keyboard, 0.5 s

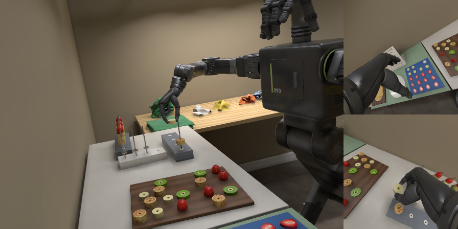R -40 290 1118, 10 93 -36, -96 0 -27, 14, tips 15 26 124, 15 66 126, 7 45 63, -10 43 56, -22 42 51. L 232 -4 560, 0 100 0, 93 0 36, 96, tips 15 12 123, 21 -106 124, 4 -106 125, -13 -107 122, -28 -104 102. Base. Camera 480, -3 23 97, 99 13 0

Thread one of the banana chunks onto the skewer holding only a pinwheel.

R> d22 w38 q5 x13 L> d1 w1
